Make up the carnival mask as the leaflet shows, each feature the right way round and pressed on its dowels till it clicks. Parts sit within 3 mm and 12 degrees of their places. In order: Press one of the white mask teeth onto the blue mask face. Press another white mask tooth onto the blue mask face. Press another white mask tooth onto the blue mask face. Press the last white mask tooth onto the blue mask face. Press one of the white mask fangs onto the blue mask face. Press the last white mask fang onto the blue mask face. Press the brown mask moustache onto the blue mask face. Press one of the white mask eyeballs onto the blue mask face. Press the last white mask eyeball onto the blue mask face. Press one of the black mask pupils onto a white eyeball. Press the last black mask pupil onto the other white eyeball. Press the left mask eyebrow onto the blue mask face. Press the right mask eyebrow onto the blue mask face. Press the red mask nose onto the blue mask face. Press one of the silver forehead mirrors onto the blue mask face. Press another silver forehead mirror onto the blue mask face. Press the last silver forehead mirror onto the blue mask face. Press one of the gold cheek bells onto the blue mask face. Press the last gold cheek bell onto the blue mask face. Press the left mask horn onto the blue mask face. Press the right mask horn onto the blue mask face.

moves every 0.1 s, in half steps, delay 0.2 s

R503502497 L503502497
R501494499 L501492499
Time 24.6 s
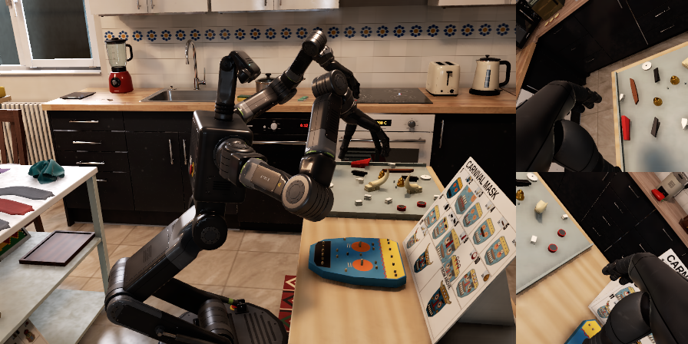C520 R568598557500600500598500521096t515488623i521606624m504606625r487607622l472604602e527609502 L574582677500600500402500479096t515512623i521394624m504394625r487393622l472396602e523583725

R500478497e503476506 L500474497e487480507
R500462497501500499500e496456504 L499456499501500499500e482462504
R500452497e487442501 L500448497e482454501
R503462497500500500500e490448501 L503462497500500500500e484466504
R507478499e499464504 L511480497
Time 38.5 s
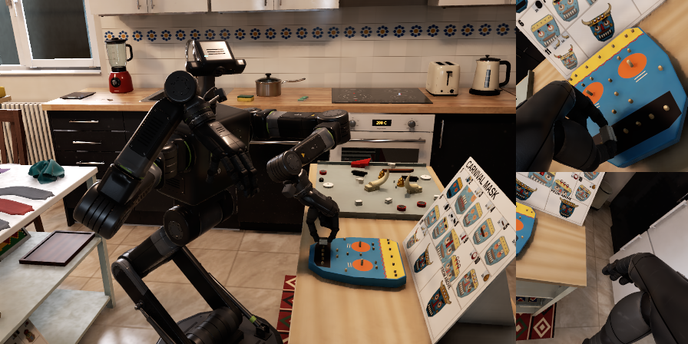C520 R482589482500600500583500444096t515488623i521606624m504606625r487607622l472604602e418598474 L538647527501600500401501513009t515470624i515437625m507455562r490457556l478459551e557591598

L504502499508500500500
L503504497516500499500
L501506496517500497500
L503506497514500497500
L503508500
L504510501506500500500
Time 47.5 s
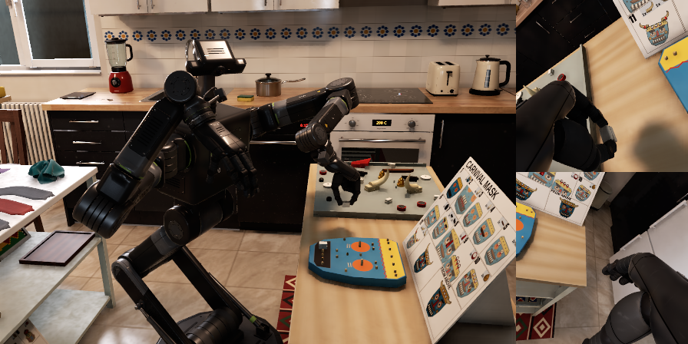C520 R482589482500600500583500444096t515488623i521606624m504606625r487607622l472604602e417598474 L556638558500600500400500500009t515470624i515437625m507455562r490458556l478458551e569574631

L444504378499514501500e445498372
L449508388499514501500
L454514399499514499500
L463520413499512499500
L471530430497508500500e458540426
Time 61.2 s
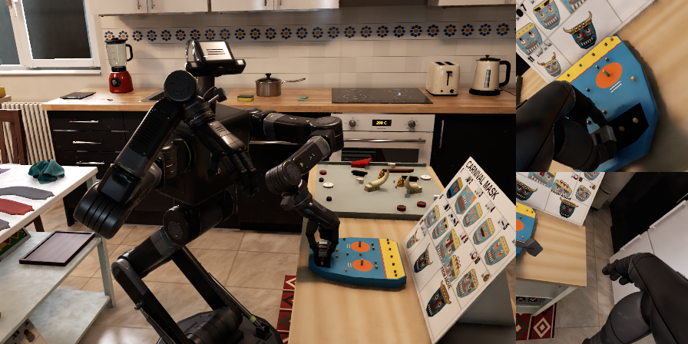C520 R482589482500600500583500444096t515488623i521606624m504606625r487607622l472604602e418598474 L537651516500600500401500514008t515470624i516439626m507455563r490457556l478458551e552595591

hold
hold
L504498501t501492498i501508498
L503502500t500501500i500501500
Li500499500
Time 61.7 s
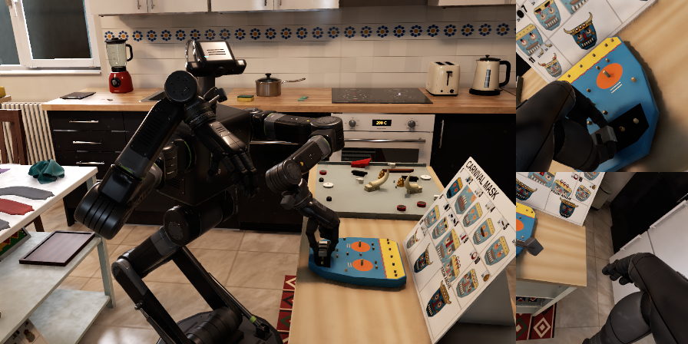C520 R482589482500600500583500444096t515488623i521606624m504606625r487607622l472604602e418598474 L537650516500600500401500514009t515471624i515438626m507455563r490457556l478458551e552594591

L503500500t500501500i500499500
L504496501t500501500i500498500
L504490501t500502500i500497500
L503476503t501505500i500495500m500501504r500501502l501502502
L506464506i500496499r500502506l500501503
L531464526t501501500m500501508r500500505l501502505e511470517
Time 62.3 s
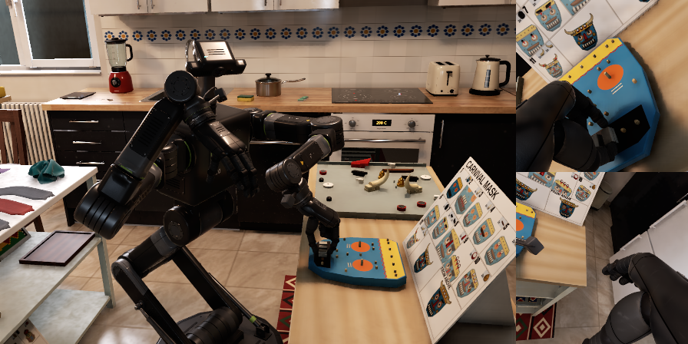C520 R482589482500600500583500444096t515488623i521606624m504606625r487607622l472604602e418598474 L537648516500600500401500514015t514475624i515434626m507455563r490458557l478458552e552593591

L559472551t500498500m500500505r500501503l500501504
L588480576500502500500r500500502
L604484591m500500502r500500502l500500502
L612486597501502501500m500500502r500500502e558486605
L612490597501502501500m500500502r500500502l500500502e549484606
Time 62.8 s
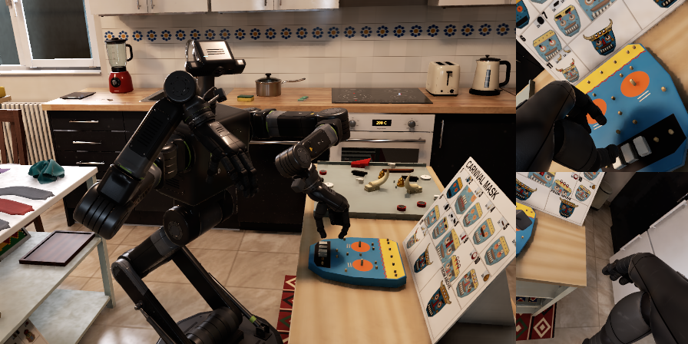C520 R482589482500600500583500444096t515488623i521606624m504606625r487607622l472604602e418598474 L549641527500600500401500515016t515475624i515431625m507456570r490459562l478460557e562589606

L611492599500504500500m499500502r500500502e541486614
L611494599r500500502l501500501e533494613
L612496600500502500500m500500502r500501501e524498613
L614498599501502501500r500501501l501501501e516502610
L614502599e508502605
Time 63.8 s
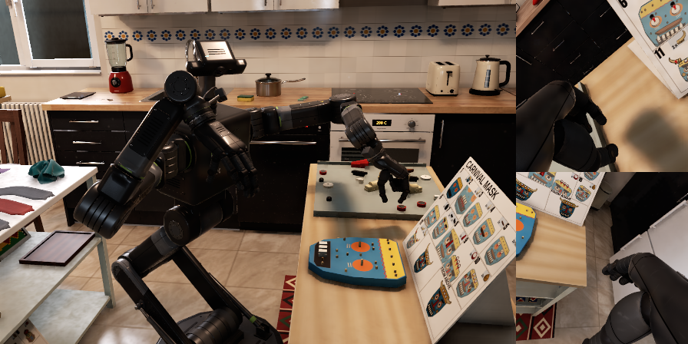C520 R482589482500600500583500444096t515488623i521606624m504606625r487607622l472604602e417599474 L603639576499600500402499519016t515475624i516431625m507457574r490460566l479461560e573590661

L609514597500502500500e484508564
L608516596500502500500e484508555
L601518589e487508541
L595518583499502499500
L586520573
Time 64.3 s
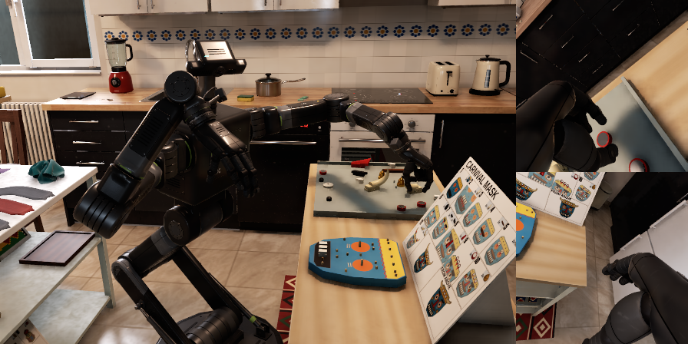C520 R482589482500600500583500444096t515488623i521606624m504606625r487607622l472604602e417598474 L626641596499600500402499521016t515475624i516431625m507457574r490460566l479461560e570593674

L573522563500502500500
L560520550
L546522539
L535518527
L522514517
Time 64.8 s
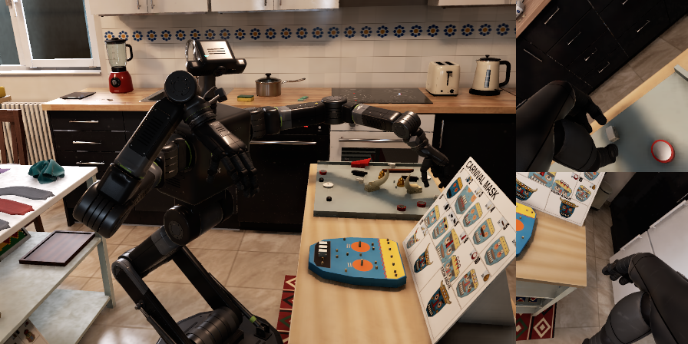C520 R482589482500600500583500444096t515488623i521606624m504606625r487607622l472604602e417598474 L644645612499600500402499522016t515475624i516431625m507457574r490460566l479461560e569596676

L514508509
hold
hold
hold
L503518492
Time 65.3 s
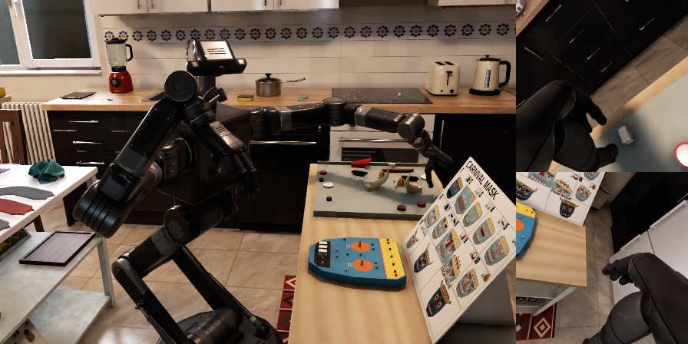C520 R482589482500600500583500444096t515488623i521606624m504606625r487607622l472604602e417598474 L647647615499600500402500522016t515475624i516431625m507457574r490460566l479461560e569597676

L500530486501500499500
L500540483
L502538487e500500500
L504532493
L504522499
hold
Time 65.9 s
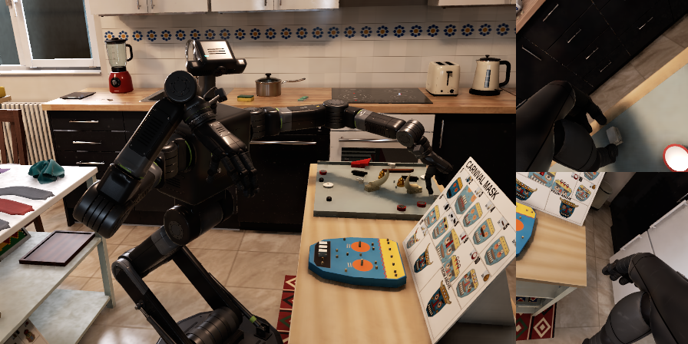C520 R482589482500600500583500444096t515488623i521606624m504606625r487607622l472604602e417598474 L647654612500600501402500522016t515475624i516431625m507457574r490460566l479461560e570599674

hold
hold
L504504499t500497500i500502500
L504504499499500501500t500495500i500504500
Lt500495500
Lt500495500i500504500
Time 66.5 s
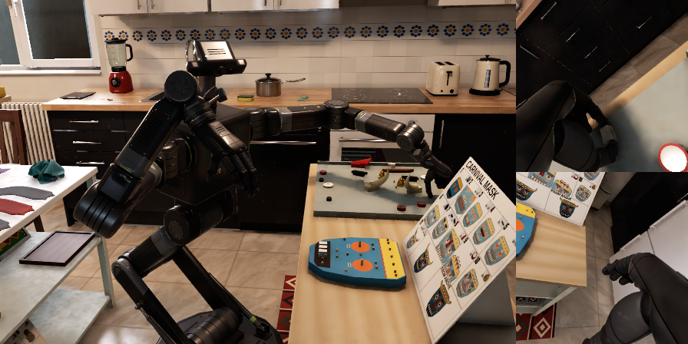C520 R482589482500600500583500444096t515488623i521606624m504606625r487607622l472604602e417598474 L646655612500600500402500522014t515473624i516432625m507457574r490460566l479461560e570599674

Lt500496500i500504500
Lt500499500i500501500
L506500500t500495498i500505498m500500498r500500498l500499498
L506492500t501492497i501508497m500500497r500500497l501500497
L504472499m500500497r500500497l501500497
L503458500t500492498i501508498m500500497r500500497l501500497
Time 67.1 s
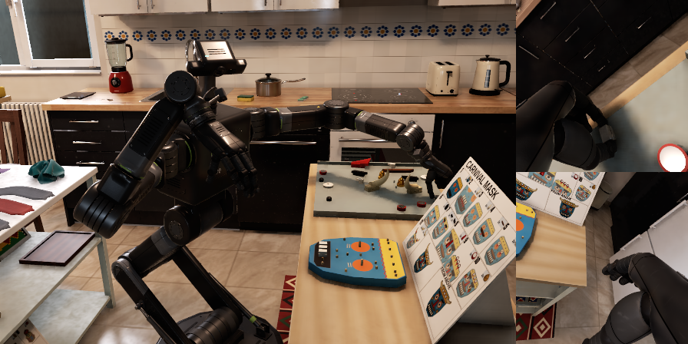C520 R482589482500600500583500444096t515488623i521606624m504606625r487607622l472604602e417598474 L647655612500600500402500522008t515469624i515436625m507456573r490460565l479461559e570599674

L503466500m500500497r500500497
Lm500500497r500500497l500500498
Lt501492498m500500497r500500497l500500498
hold
Lm500500497r500499497l500499498
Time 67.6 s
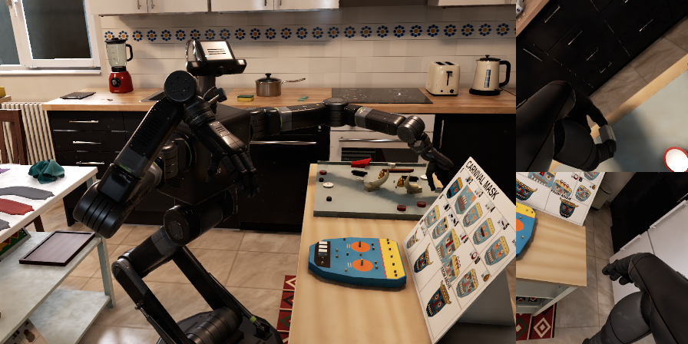C520 R482589482500600500583500444096t515488623i521606624m504606625r487607622l472604602e417598474 L646648612500600500402500522008t515469624i515436625m507456568r490460560l479461554e570597674

hold
L501502499m500500497l500499498
L492492489
L475482474500498500500m500499498r499499499l500499499
L451476450
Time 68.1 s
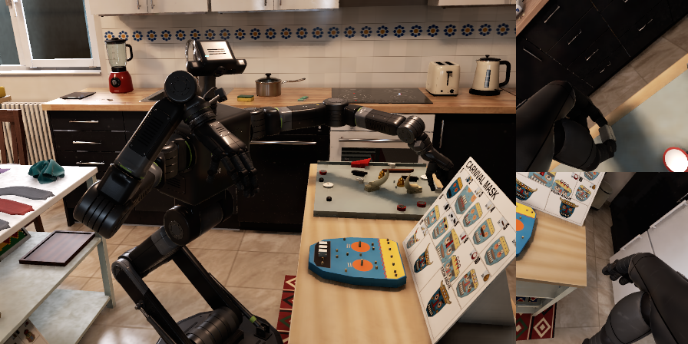C520 R482589482500600500583500444096t515488623i521606624m504606625r487607622l472604602e417598474 L646648611500600500402500522008t515469624i515436625m507456564r490459557l479460552e570597675

L430480432500498500500e499476499
L412480416r500498499
L405484409
L399486403501498501500
L399488403e513480445
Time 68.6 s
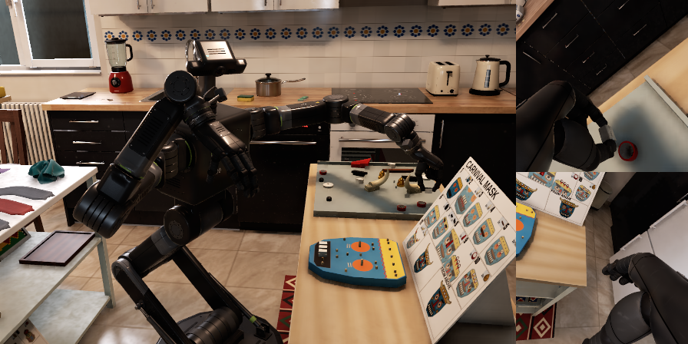C520 R482589482500600500583500444096t515488623i521606624m504606625r487607622l472604602e417598474 L628642595501600500402501521008t515469624i515436625m507455563r490457556l478459551e571593672

L398490404499498501500e513480436
L396492403499498501500e512478427
L396494403e511480414
L398492402501498501500e507478398
L398498404501498501500e502484391
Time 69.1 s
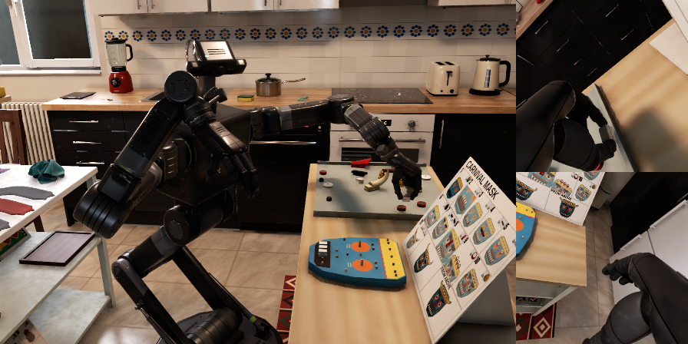C520 R482589482500600500583500444096t515488623i521606624m504606625r487607622l472604602e417598474 L603639572501600499402501519008t515469624i515436625m507455563r490457556l478459551e574590657

L396498403e495486384
L398500404500498503500e488488383
L399498403e477486371
L398502404500498500500e469488371
L395506401500498500500e459494367
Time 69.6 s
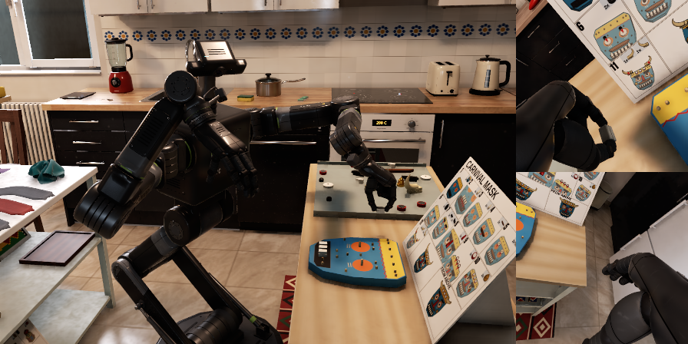C520 R482589482500600500583500444096t515488623i521606624m504606625r487607622l472604602e417598474 L578638549500600500401500517008t515469624i515436625m507455563r490457556l478459551e572587632

L398506404e449494371
L400510407499498501500
L407512414
L413518420499498501500
L424520429500498500500
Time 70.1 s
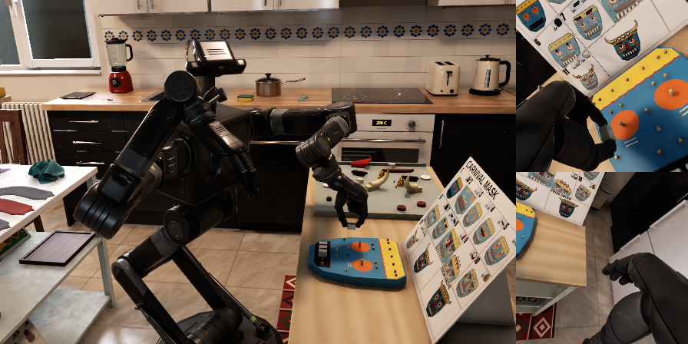C520 R482589482500600500583500444096t515488623i521606624m504606625r487607622l472604602e418598474 L553639526500600500401500515008t515469624i515436625m507455563r490457556l478459551e562588605

L437522439e431506419
L451526453
L465528467
L480526480
L493520490
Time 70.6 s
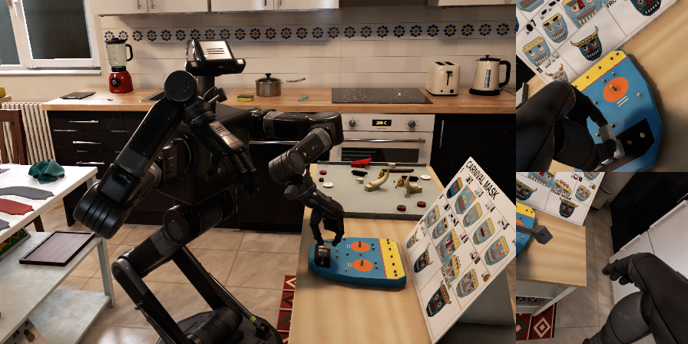C520 R482589482500600500583500444096t515488623i521606624m504606625r487607622l472604602e418598474 L538645513500600500401500514008t515469624i515436625m507455563r490457556l478459551e549591589

L500514497
hold
hold
hold
L501506501500496500500
L501510501
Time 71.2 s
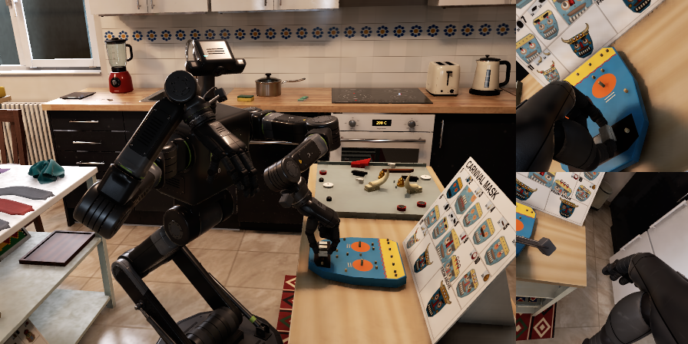C520 R482589482500600500583500444096t515488623i521606624m504606625r487607622l472604602e418598474 L536647511500600500401500514008t515469624i515436625m507455563r490457556l478459551e548593588

L500512500500496500500
L503512500
L503510500
L503510500
hold
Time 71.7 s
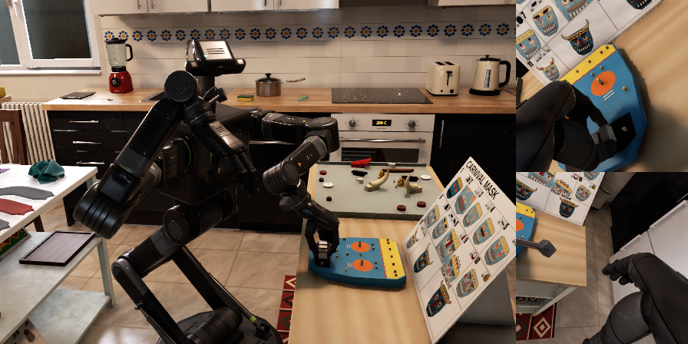C520 R482589482500600500583500444096t515488623i521606624m504606625r487607622l472604602e418598474 L536649511500600500401500512008t515469624i515436625m507455563r490457556l478459551e547594587

hold
hold
L503510503t500490498i501509498
L503518503t501486496i502513496
L504518501t501486496i503514496e487522487
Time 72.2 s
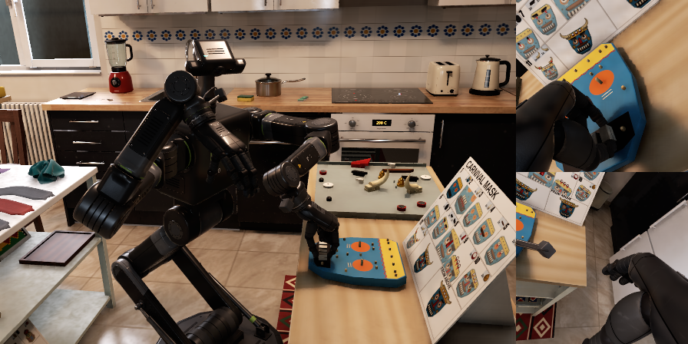C520 R482589482500600500583500444096t515488623i521606624m504606625r487607622l472604602e418598474 L536650511500600499401501512008t515468624i515436625m507455563r490457556l478459551e547595587

L504510501e487522487
L504502501t501486496i502514496e487514487
L503494500
L503492500
hold
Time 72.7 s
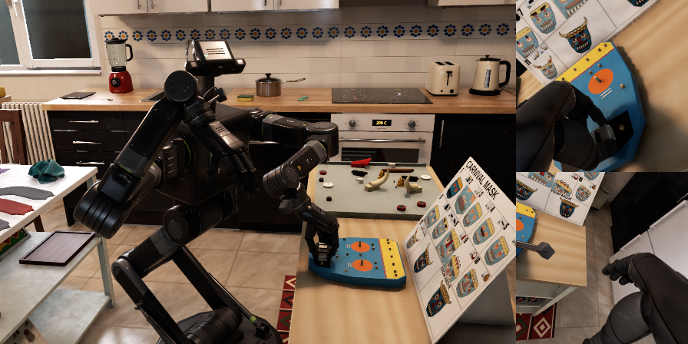C520 R482589482500600500583500444096t515488623i521606624m504606625r487607622l472604602e418598474 L536651511500600499401500512007t515468624i516437625m507455563r490457556l478459551e548598587

hold
hold
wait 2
L504502501t500493498i501507498
L504504501t501500500i500501500
Lt500501500i500499500
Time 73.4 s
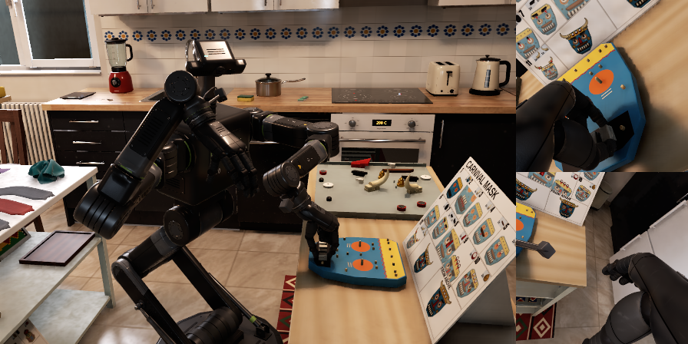C520 R482589482500600500583500444096t515488623i521606624m504606625r487607622l472604602e418598474 L536650511500600500401500512007t515468624i515436625m507455563r490457556l478459551e548597587

L503498500t500501500i500498500
L503496500t500501500i500498500
L501490501t500502500i500497500
L503478503t500503500i500498500
L503464503t500503500m500500501r500500501l500500501
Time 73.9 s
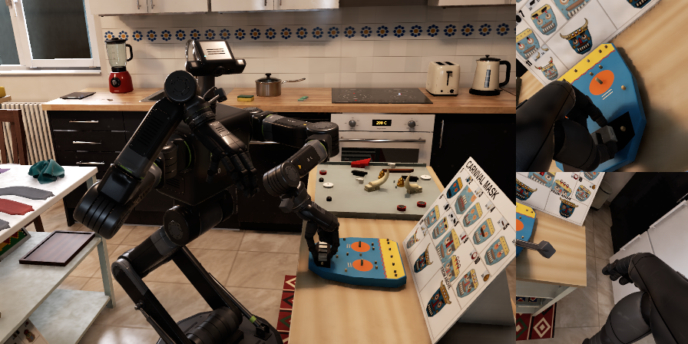C520 R482589482500600500583500444096t515488623i521606624m504606625r487607622l472604602e418598474 L536649511501600499401501512012t515471625i515434625m507455563r490457556l478459551e548597587

L503470500m500501505r500503503
L503486500m500502507r500502506l501502505
Lm500501507r500501504l500501503
Lm499500505r500500503l501502504
Lm499499503r500500502l501501503
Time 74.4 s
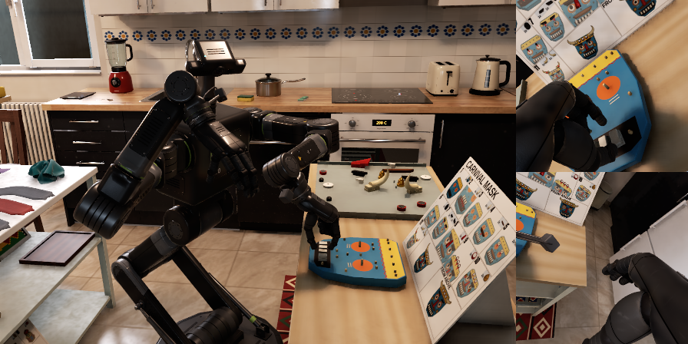C520 R482589482500600500583500444096t515488623i521606624m504606625r487607622l472604602e418598474 L536644511500600500401501512014t515474625i515432625m507457570r490459561l478460555e548594587

Lt500502500i500498501m500499503
Lt500509502i500489502m500501511
Lt500522502i502480502m499489534r500500501
Lt500529499i505472499m497463547r500500502l500500501
Lt500528496i507475497m500446538r500500502
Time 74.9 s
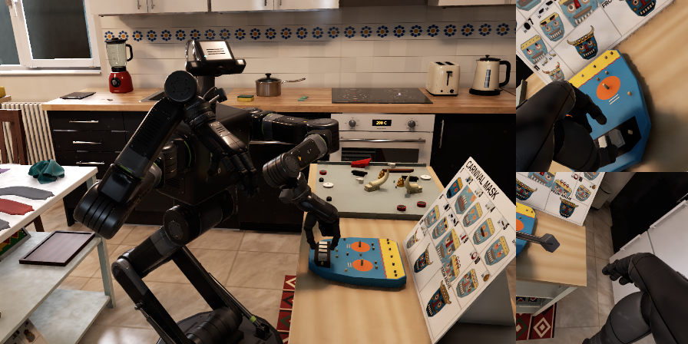C520 R482589482500600500583500444096t515488623i521606624m504606625r487607622l472604602e418598474 L536644511500600499401501512024t515480626i515425627m506458580r490459563l479461558e548594587

Li506483497m501453518r500500502l500500501
Lm502471503l500500501
Lm501486500
hold
hold
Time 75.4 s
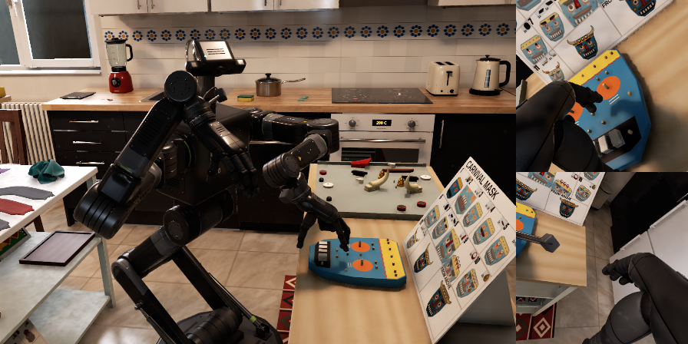C520 R482589482500600500583500444096t515488623i521606624m504606625r487607622l472604602e418598474 L536644511500600500401501512096t515511623i523395625m506398626r490459566l479461559e548594587

hold
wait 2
L508498517501512501500t500494502i500502501m500502500
L515492535501526501500t500486502i500508501m500507500
L526488561500542500500t500483502i500512501m500512500
L533486577499554501500t500487500i500511500m500511500e570480588
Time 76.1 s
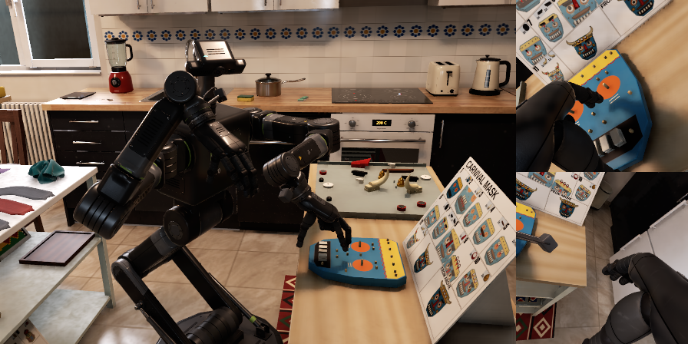C520 R482589481500600500583500444096t515488623i521606624m504606625r487607622l472604602e418598474 L537643514500600500402500519093t515506624i523399626m506396626r490459566l479461560e551594591

L539488594499566501500t500490500i501509500m500511500e578480617
L540488601501572501500t500489500i501509500m500512500
L540492606501576501500t500487500i500510500m500512500
L540492604501576501500t500495500i500509500m500512500
L542494605501576501500t500498500i500510500m500507500
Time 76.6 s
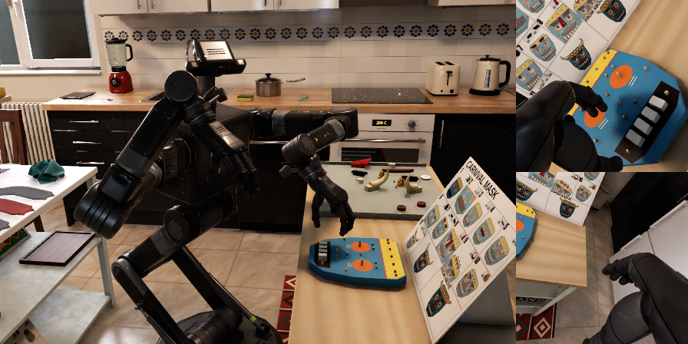C520 R482589482500600500583500444096t515488623i521606624m504606625r487607622l472604602e418598474 L545640535500600500425500566054t515485625i524416626m506416626r490459566l479461560e570592621

L542496605501576501500t500498500i500505500m500506500e517502657
L543496606501578501500i500504500m500504500
L542498605501578501500t500500499i500502499m500502499
L543498606501578501500t501495499i500504499m500504499r500500499l500499499
L542500605501576501500t500499500i500500499m500501500r500501500l500499500
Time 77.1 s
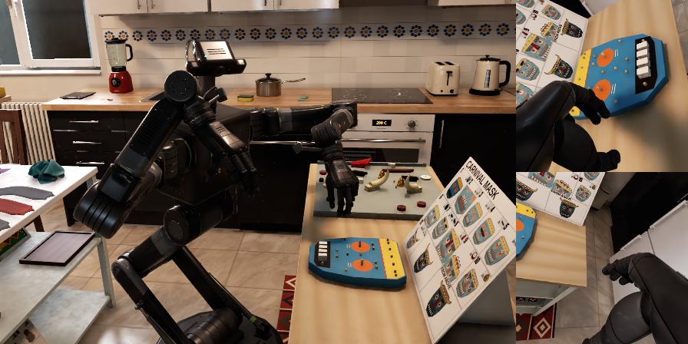C520 R482589482500600500583500444096t515488623i521606624m504606625r487607622l472604602e417598474 L554638560500600500478500598041t515482625i524426626m506426625r490459566l479461560e574594660

L544500605501576501500i500499500
L543502604501578501500r500500501
L543504604500578503500
L542504605500578503500
L542504605501578501500e486502528
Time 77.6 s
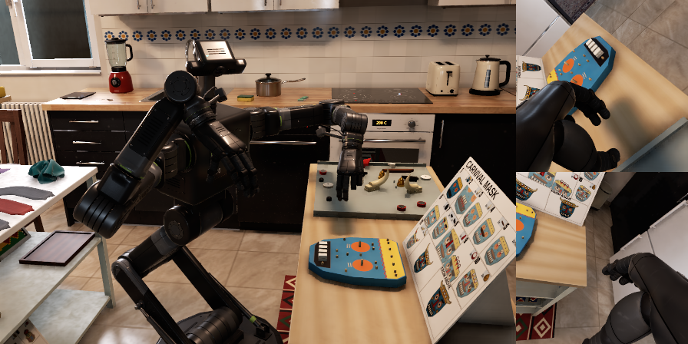C520 R482589482500600500583500444096t515488623i521606624m504606625r487607622l472604602e417598474 L563638585501600500539500592039t515481625i524426625m506427625r490460566l478460559e567599683

L543506606503578500500e491496517
L543508604504578501500
L543508604504578501500
L543508606504580501500
L543510606504580501500
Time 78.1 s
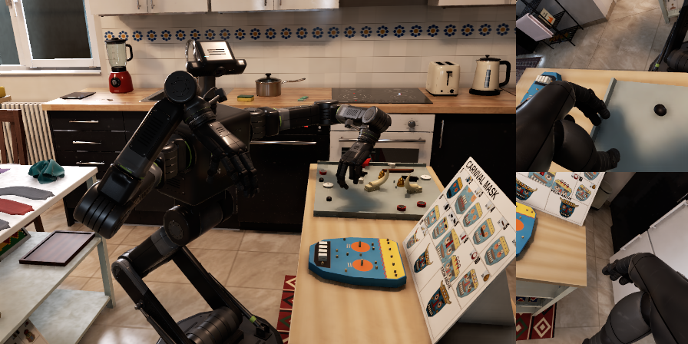C520 R482589482500600500583500444096t515488623i521606624m504606625r487607622l472604602e417599474 L572639610501600499586499552039t515481625i524426625m506427625r490460566l478460559e564600688

L542514605504576501500
L540514601503574500500e496490507
L539516591503568500500e493468513
L535514581503562500500e493442510
L532516572504554501500e490438513
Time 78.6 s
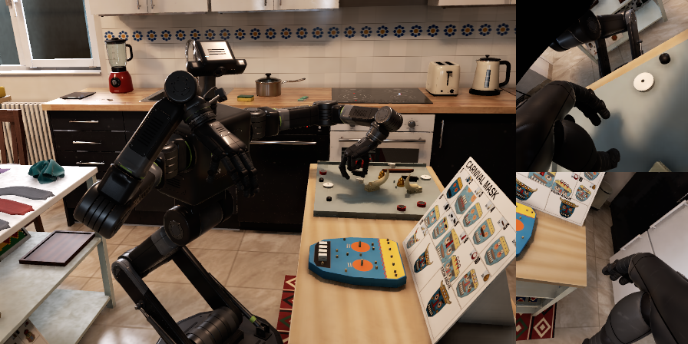C520 R482589482500600500583500444096t515488623i521606624m504606625r487607622l472604602e417598474 L581641634501600498600499493039t515481625i524426625m506427625r490460566l478460559e563599690

L529516567504550501500e490442510
L526520561503544500500e490462513
Re476500504 L524518550503536500500e487474513
L518516538503526500500e490488513
L514512526503518500500e491492508
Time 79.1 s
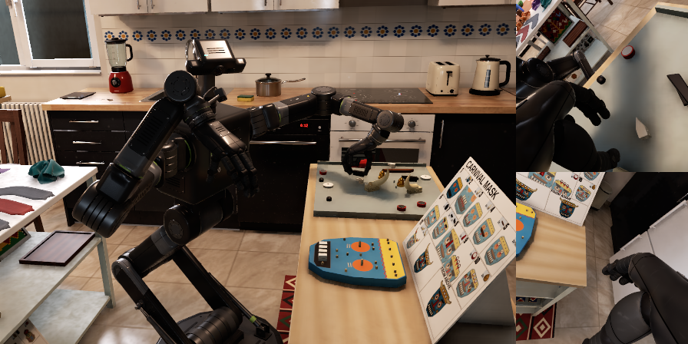C520 R482589482500600500583500444096t515488623i521606624m504606625r487607622l472604602e417598474 L586645649500600499590499456039t515481625i524426625m506427625r490460566l478460559e561588692

L510508513500510500500
L506506506500506500500
hold
hold
hold
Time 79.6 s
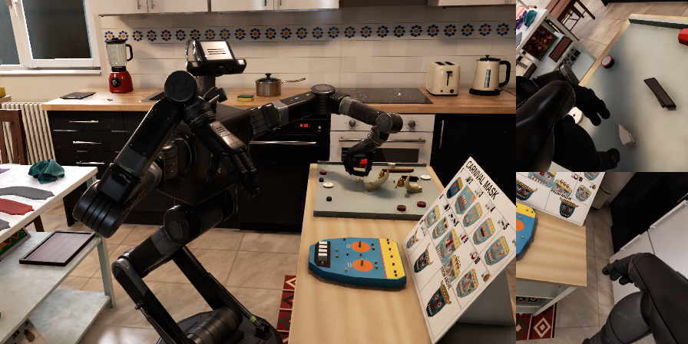C520 R482589482500600500583500444096t515488623i521606624m504606625r487607622l472604602e417598474 L588647652500600499585499448039t515481625i524426625m506427625r490460566l478460559e561588692

L508516506501496501500
L513528510
L514538511501496501500
L511536509500498500500
L508530506
L506522503500498500500
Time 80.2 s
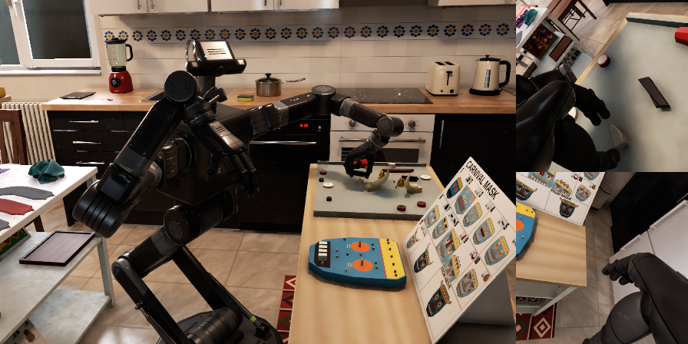C520 R482589482500600500583500444096t515488623i521606624m504606625r487607622l472604602e417598474 L589651654500600500586500450039t515481625i524426625m506427625r490460566l478460559e561589692

L504514501
hold
hold
hold
Lt500496500i500502500m500503500
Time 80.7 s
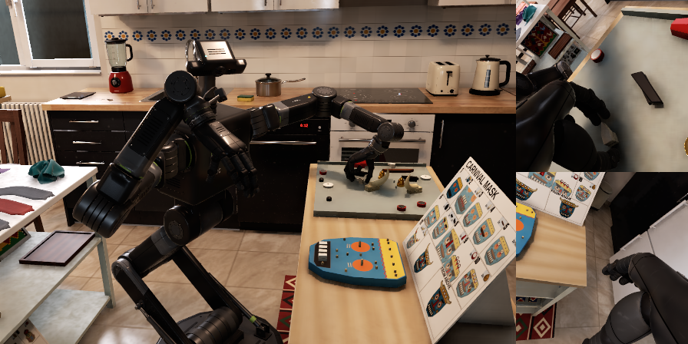C520 R482589482500600500583500444096t515488623i521606624m504606625r487607622l472604602e417598474 L589655654500600500587500451039t515481625i524426625m506427625r490460566l478460559e561590691

L503504500500502500500t500494500i500504500m500505500
Li500504500m500505500
Lt500495500i500504500m500505500
Lt500495500i500504500m500505500
Li500504500m500505500
Lt500495500i500504500m500505500
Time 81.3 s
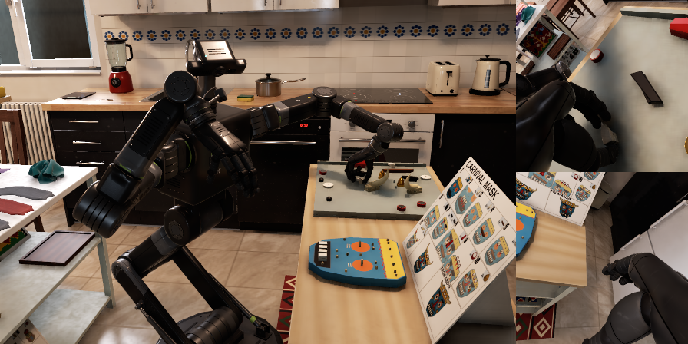C520 R482589482500600500583500444096t515488623i521606624m504606625r487607622l472604602e417598474 L589655654500600500586500450027t515474625i524431625m506433625r490460566l478460559e561590692

Lt500496500i500504500m500505500
Lt500498500i500505500m500505500
L504502501t500501500i500505500m500506500
L504498501i500505500m500506500
L503490500i499506500m500506499
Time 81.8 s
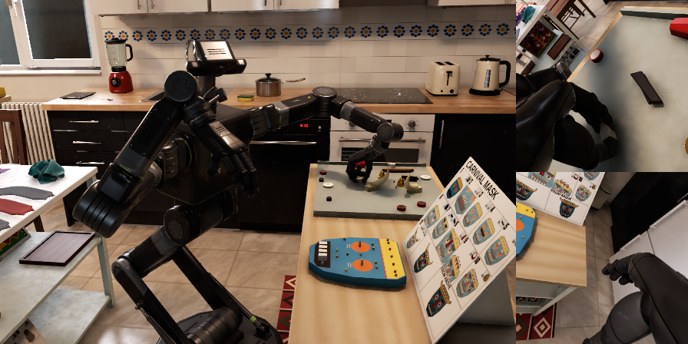C520 R482589482500600500583500444096t515488623i521606624m504606625r487607622l472604602e417598474 L589655654500600500587500450017t515470625i524437626m506440626r490460566l478460559e561590692

L503472500i499506500m500507499
L503458500i499507499
L504466501i500508499
Lt500493499i500503499
Lt501488497i499504498m500504497r500500498l501500499
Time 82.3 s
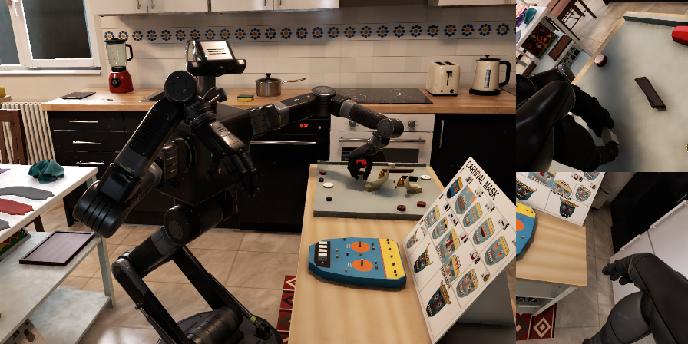C520 R482589482500600500583500444096t515488623i521606624m504606625r487607622l472604602e417598474 L589649654500600500587500450016t515475625i524443626m506446626r490460566l478460559e561589693

Lt501485497i498504498m500505497r500500497l501500497
Lr500500497
Lr500500497l500500497
L503502497500498500500r500500497
L499498484500488500500t500488497r500500497l500500498
